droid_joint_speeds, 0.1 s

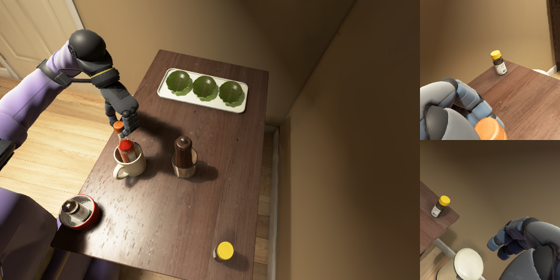R joints 143 6 -64 102 93 -115 96, 413 21 334, 0 0 -100, 100 0 0, 83, tips 17 -11 104, 26 92 107, 7 92 107. L joints -24 74 82 125 112 -88 17, 395 407 194, -8 -30 -95, -97 26 0, 11, tips 17 -25 105, 26 -51 107, 7 -51 106. Torso joints 134. Camera 647 126 669, -4 54 -84, 98 20 8

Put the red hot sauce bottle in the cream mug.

[0.00, 0.00, 0.00, 0.00, 0.00, 0.00, 0.00, 0.00, 0.000, 0.000, 0.000, 0.000, 0.000, 0.000, 0.000, 0.000, 0.000, -0.04, -0.16, -0.14, 0.10, -0.11, 0.11, -0.10, 1.00, 0.000, 0.000, 0.000, 0.000, 0.000, 0.000, 0.000, 0.000, 0.000, 0.000]
